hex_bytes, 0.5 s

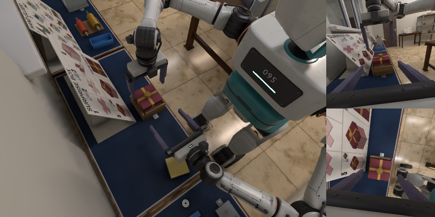R -28 646 418, 0 100 0, 84 0 55, 128. L 53 685 288, -54 21 81, 83 0 56, 128. Camera 806, 5 89 44, 100 -5 0

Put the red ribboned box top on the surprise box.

8778C55EC80080080000D915801702800800800000
